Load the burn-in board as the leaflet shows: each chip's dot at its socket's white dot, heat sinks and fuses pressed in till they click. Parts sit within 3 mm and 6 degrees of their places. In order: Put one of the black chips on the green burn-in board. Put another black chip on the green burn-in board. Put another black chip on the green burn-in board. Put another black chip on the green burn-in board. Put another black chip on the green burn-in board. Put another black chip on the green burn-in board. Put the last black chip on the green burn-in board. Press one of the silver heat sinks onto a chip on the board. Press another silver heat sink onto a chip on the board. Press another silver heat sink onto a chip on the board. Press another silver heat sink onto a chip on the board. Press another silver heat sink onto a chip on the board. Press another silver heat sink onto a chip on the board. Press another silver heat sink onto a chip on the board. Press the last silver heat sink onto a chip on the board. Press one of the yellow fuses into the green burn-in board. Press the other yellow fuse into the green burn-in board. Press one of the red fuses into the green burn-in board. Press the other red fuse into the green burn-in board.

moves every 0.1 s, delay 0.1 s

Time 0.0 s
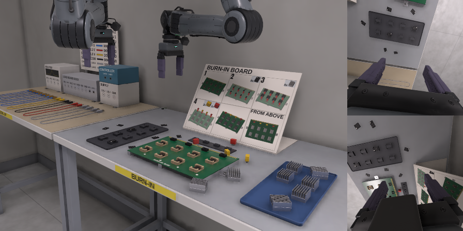C516 R499549564500600500567500574094e553500492 L433536544500600500433500426094e438503456

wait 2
Le493499501
Le489498502
Le489498502
hold
Le495499502
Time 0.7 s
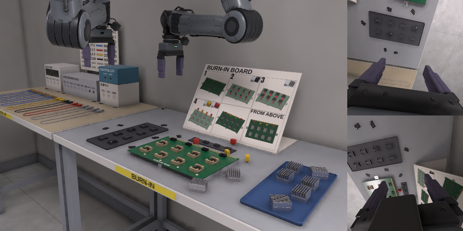C516 R499549564500600500567500574094e553500492 L433536544500600500433500426094e435502457

hold
hold
hold
B500501500
B501508500
B503520500
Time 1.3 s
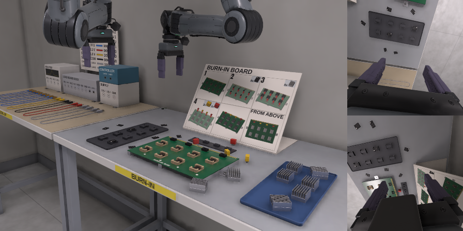C516 R499548564500600500567500574094e552500492 L433536544500600500433500426094e433502457

B505534500
B506546500
B508554500
B508558500
B508558500
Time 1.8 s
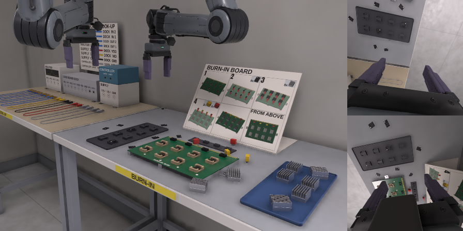C516 R484548552500600500567500574094e537500479 L417536531500600500433500426094e418502445

B508554500
B507546500
B505536500
B503523500
hold
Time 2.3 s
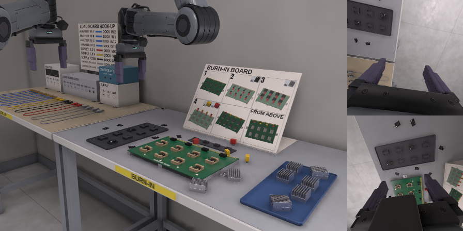C516 R462549534500600500567500574094e516500462 L395536513500600500433500426094e397502427

B500500497
B500499491
B500500484
B500500477
B500500470
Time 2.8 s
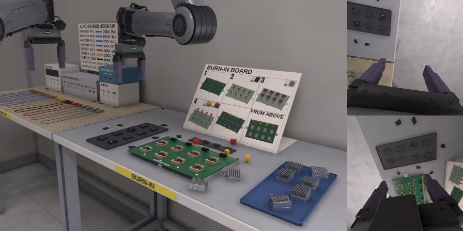C516 R463549532500600500569500572094e515500459 L396536513500600500431500428094e395502427

B500500464
B500501458
B500501452
B500500447
B500500442
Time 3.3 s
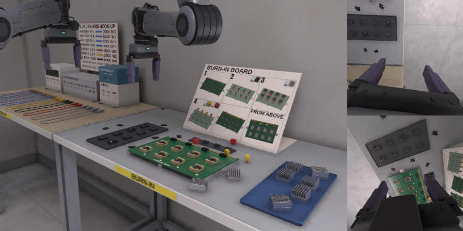C516 R477549530500600500579500561094e517500450 L408536521500600500421500439094e394502436

B500500437
B500500433
B500500429
B500500426
B500500423
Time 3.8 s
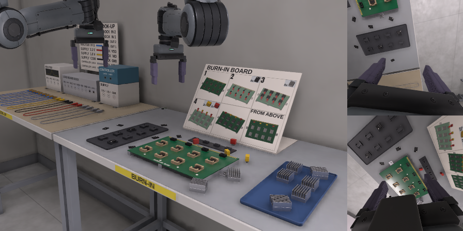C516 R500548522500600500592500540094e519500434 L431536530500600500408500460094e396502451

B500500421
B500500419
B500500418
B500500417
B500500417
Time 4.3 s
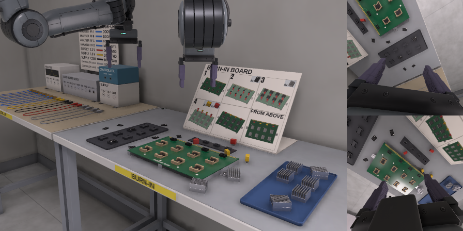C516 R524548504500600500599500510094e516500414 L461536533500600500401500490094e404502468

B500500417
B500500418
B500500419
B500500422
B500500425
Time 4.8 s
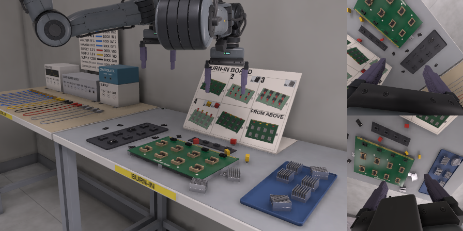C516 R542548479500600500598500479094e506500396 L491536526500600500402500521094e417502482

B500500428
B500500431
B500500435
B500500439
B500500444
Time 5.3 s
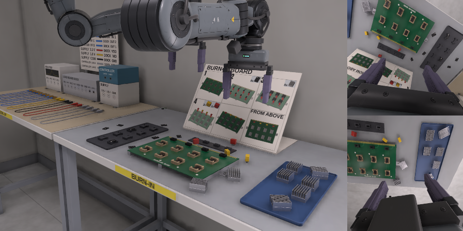C516 R551548454500600500588500453094e494500384 L514536513500600500412500547094e431502490

B500500450
B500500456
B500500461
B500500467
B500500474
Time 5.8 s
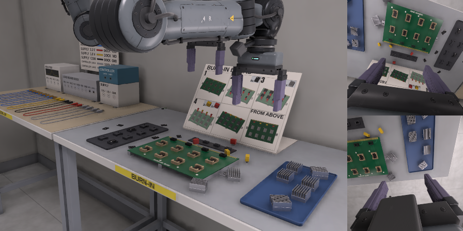C516 R553548435500600500578500438094e484500377 L528536500500600500422500563094e442502494

B500500481
B500500487
hold
hold
hold
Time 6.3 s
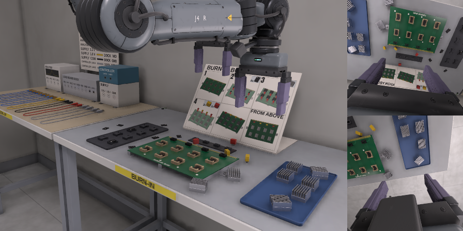C516 R552548429500600500574500433094e480500375 L532536495500600500426500568094e445502495

hold
hold
R500503500 L500503500
R500508500e500508500 L500508500e500508500
R500516500e500517500 L500516500e500517501
R500522500e500521500 L500522500e500522500
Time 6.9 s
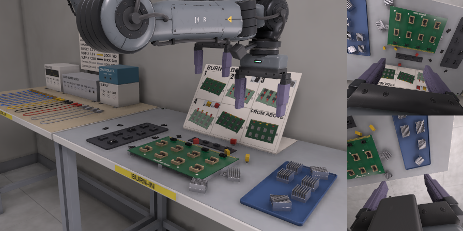C516 R553550429500600500574500433094e480501375 L532538495500600500426500567094e445503494

R500526500e499521501 L500526500e499521498
R500524500e499520501 L500524500e499521499
R500520500e500520500 L500520500e500520500
R500518500e500520499 L500518500e500520501
R500520500e500520500 L500520500e500520500
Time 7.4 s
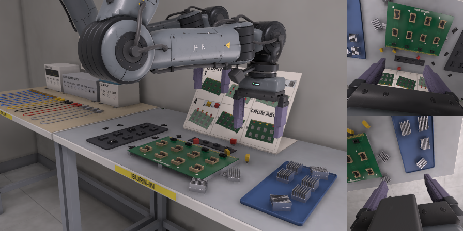C516 R553563429500600500574500433094e480512376 L532550495500600500426500567094e445515494

R499521500e500520500 L500521500e500520500
R500520500e500520500 L500520500e500520500
R500519500e500520500 L500519500e500520500
R500517500e500520500 L500517500e500520501
R500512500e501519499 L500512500e501518502
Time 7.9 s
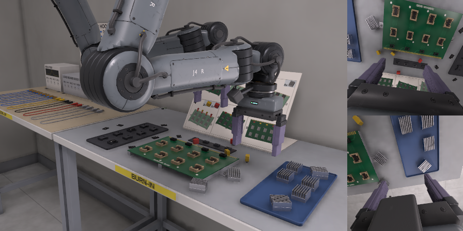C516 R552574429500600500574500433094e480523376 L532561495500600500426500567094e445526494

Re501510499
hold
hold
hold
hold
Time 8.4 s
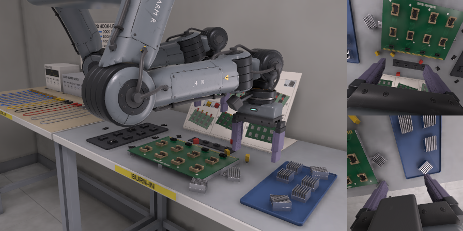C516 R553577429500600500574500433094e480528375 L532564495500600500426500567094e445530494

L497501503
L495502505
L496502503e495503496
Le496503491
Le498502488
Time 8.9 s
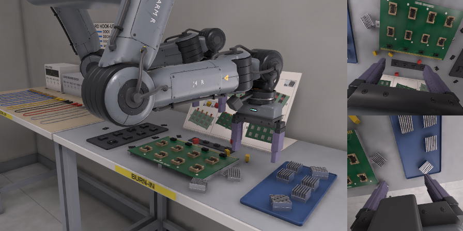C516 R552577429500600500574500433094e480528375 L530565497500600500426500567094e444531494

L500500500e498502488
Le499501489
L498501502500500500460e498501490
L490503508500500500460e491503494
L481507516500501500460
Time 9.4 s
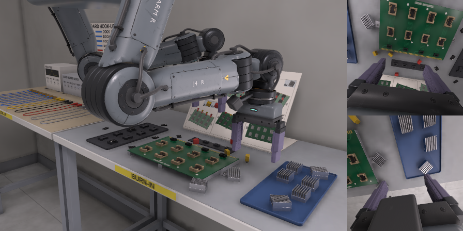C516 R553577429500600500574500433094e480528375 L530565497500600500426500567094e443532488

L472510524500502500500
L467511527500503500460
L465512529500504500460
L466512529500504500461
L466511529500503500500
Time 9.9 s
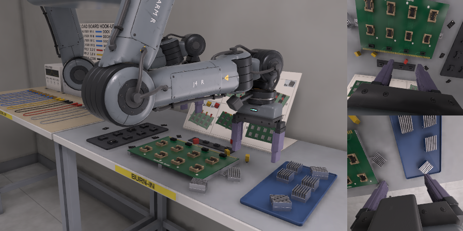C516 R552577429500600500574500433094e480528376 L515570510500600500429500571048e430535487

L466511529500503501500
L467512529501503501500
L468513530501504500500
L467514529500504500500
L468517526500503500500
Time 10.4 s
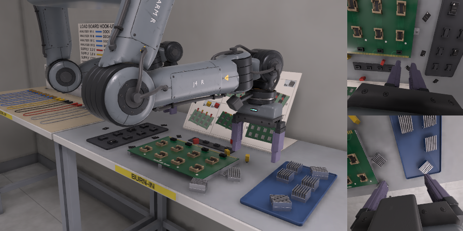C516 R552577429500600500574500433094e480528376 L497577526500600500434500575024e418537484

L473526521501503500500
L480533516501503500500
L489533509500502501500
L496527503500501500500
L500518501
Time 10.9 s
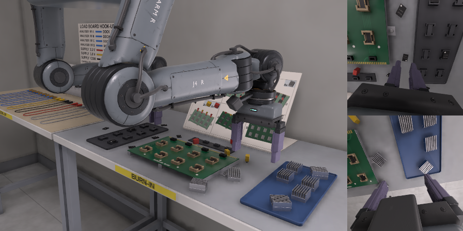C516 R552577429500600500574500433094e480528376 L485591537500600499439500579024e414536481

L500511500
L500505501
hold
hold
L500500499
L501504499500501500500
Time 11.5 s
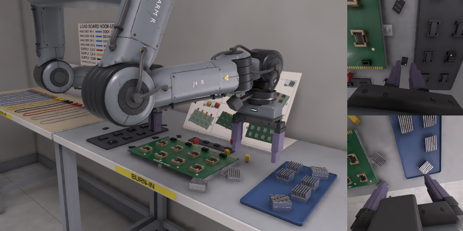C516 R552577429500600500574500433094e480528375 L484597537500600500439500579024e413536481

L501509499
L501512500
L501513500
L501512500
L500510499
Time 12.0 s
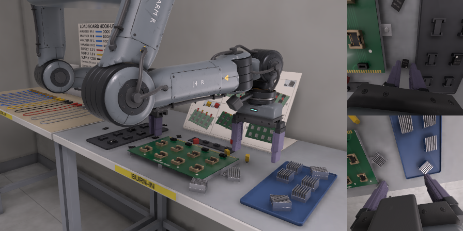C516 R552577429500600500574500433094e480528375 L485602537500600500439500580024e414537482

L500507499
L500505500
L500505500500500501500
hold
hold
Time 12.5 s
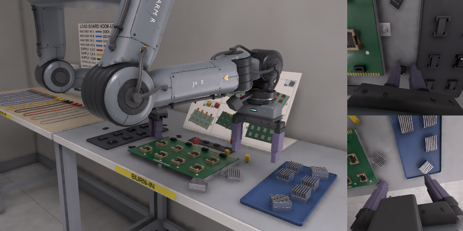C516 R552577429500600500574500433094e480528375 L485604537500600500440500580024e414536482

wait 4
L500503499
L499500499
L499497499
L500495499500500500506
L502493501
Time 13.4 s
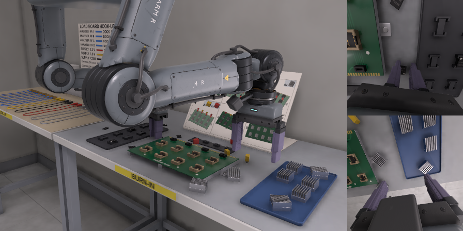C516 R553577429500600500574500433094e480528375 L485603537500600500439500580024e414537482

L505494502500499500500
L507496503500498500500
L508499503500497500500
L506500502
L503500501500499500500
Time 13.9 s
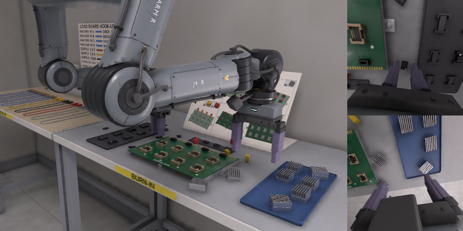C516 R552577429500600500574500433094e480528375 L488601537500600500437500578030e416537483

hold
hold
L500502500
L500504500
L499505500
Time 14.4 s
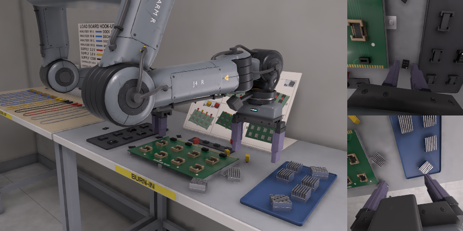C516 R552577429500600500574500433094e480528375 L488602538500600500437500577030e416537484

L499506500
L499505500
L500504500
L500503500
L500502500
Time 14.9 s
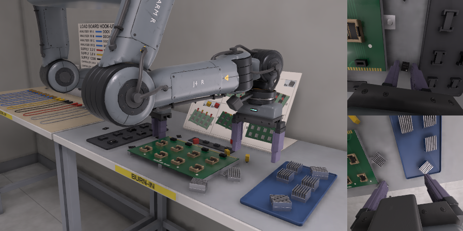C516 R552577429500600500574500433094e480528375 L488604538500600500437500577030e416537484

hold
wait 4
L500500500501500500496
hold
L500500500500500500500
L500500500500500500496
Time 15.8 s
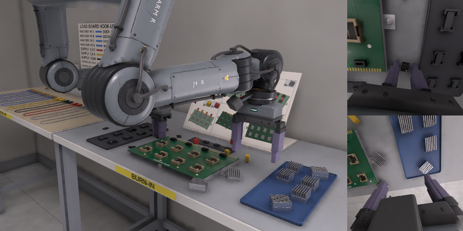C516 R552577429500600500574500433094e480528375 L488604538500600501437499577026e416537484

hold
L500500500500500500496
hold
L501500500500500500496
L500500500
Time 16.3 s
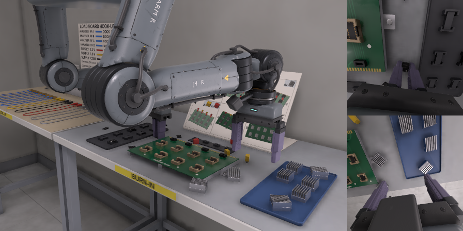C516 R552577429500600500574500433094e480528375 L488604538500600500437499577018e416537484

L500500500500500500496
hold
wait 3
L500498500
L500494500
L499489500
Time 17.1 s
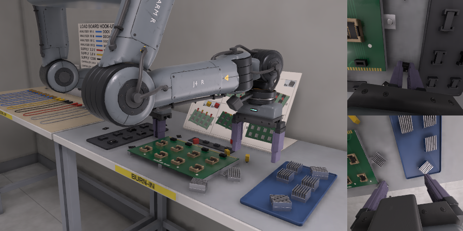C516 R552577429500600500574500433094e480528375 L488604538500600501437499577016e416537484

L500484500
L500479497499499500500
L501475493499498500500
L502480485500497500500
L504487478500496501500
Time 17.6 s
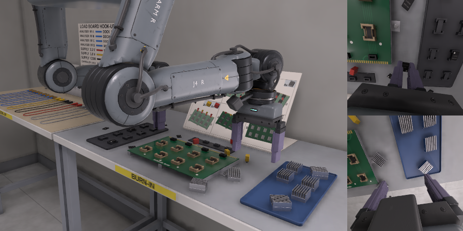C516 R553577429500600500574500433094e480528375 L489593536500600500435500576016e415537483

L504494473500496501500
L505498471500496500500
L505500471500496500500
L505500471500496500500
L505500471500496499500
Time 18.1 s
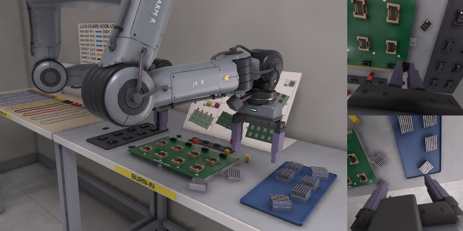C516 R552577429500600500574500433094e480528375 L491591520499600501429499571016e410536482

L504502472499496499500
L503506478499497500500
L503509485
L501509493
L500507498
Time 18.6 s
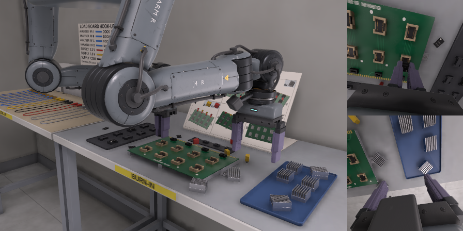C516 R553577429500600500574500433094e480528375 L493593509500600500426500567016e406536481

L500504500
hold
L500500500
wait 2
L500502500
L499504500
L499505500
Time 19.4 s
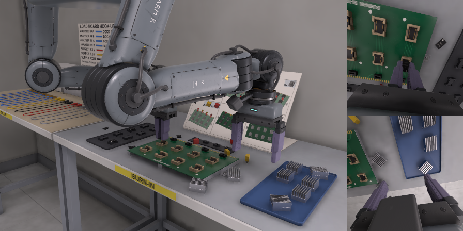C516 R552577429500600500574500433094e480528375 L492595508500600500426500567016e406536481

L499505499
L500505500
L500504500
L500502500
L500502500
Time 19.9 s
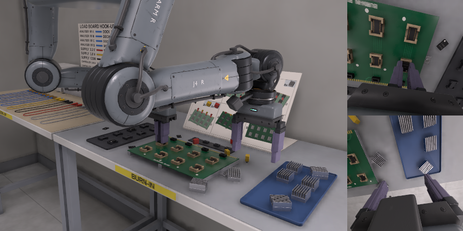C516 R552577429500600500574500433094e480528375 L492598508500600500426500567016e406536481

L500501500
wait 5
L500500500500500500515
L500500500500500500510
hold
hold
hold
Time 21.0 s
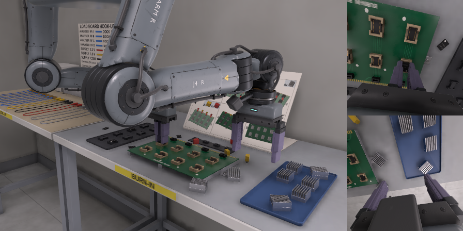C516 R552577429500600500574500433094e480528375 L492598508500600500426500567020e406536481

hold
hold
hold
L500497500
L500494500
L498489500500501500500
